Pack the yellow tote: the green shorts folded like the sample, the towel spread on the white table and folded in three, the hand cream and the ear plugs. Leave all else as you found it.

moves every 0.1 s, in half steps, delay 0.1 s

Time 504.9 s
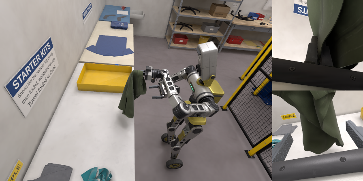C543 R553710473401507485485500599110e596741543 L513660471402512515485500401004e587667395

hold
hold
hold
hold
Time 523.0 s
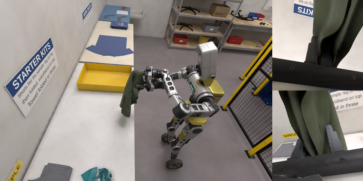C543 R520684466401495488488500599024e584726533 L513660471402512515485500401004e587667395

R501498503500500500490
R501498503
hold
hold
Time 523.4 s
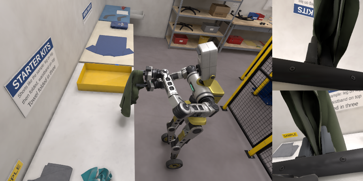C543 R520684467401495488488500599014e584726534 L513660471402512515485500401004e587667395

hold
hold
hold
hold
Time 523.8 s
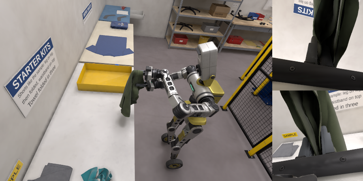C543 R520684467401495488488500599014e584726534 L513660471402512515485500401004e587667395

hold
R500500500
hold
hold
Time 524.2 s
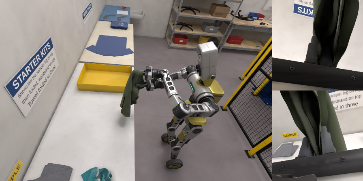C543 R520684467401495488488500599014e584726534 L513660471402512515485500401004e587667395

hold
hold
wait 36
R500500500500500500496
R501500503
